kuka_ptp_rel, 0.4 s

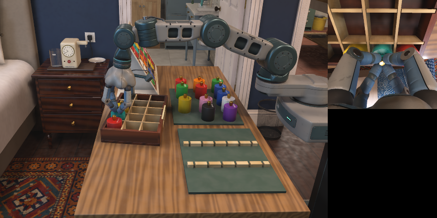R joints 1 -9 61 39 8 73 -37, 789 57 87, 12 -3 -99, 79 61 8, 9, tips 0 -16 154, 14 0 154, 0 12 153, -13 0 153. Torso joints 595. Base. Camera 684 1111 585, -5 -90 -43, -100 4 2

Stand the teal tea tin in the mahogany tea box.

GRIP(6.1)
SET_thumb({thumb_x 0.0, thumb_y -4.9, thumb_z 2.1})
SET_index({index_x 9.9, index_y 1.5, index_z 5.5})
SET_middle({middle_x 0.0, middle_y 6.7, middle_z 3.3})
SET_ring({ring_x -9.2, ring_y 1.5, ring_z 5.7})
